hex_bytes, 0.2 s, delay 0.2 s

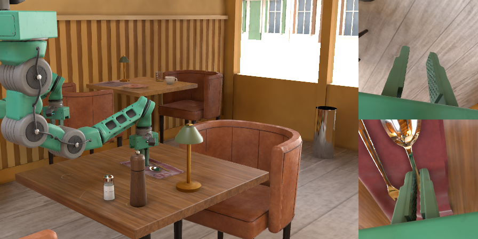R -138 599 1783, 0 100 0, -75 0 -66, 8. L -544 538 2023, 0 100 0, -93 0 38, 28. Base. Camera 1351, 0 22 98, 100 0 0

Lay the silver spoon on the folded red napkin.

8018007D4800800800BDC800800800800800800BA9800800800
